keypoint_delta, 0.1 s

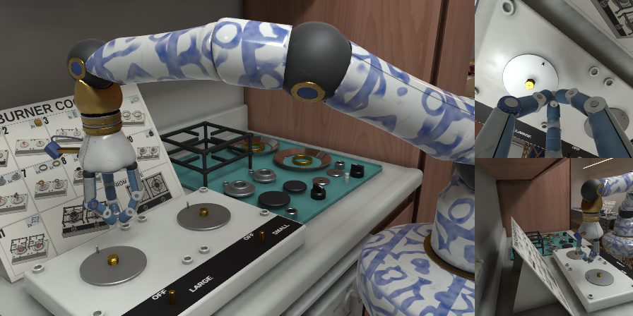R -211 353 657, 2 100 0, 59 -1 81, 6, tips 0 -10 146, 9 5 147, -11 5 147. Base. Camera 472, -1 36 93, 100 2 0

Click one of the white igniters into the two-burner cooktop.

R472509485501499503494500493t500505497i492496496m507497496 B500500500
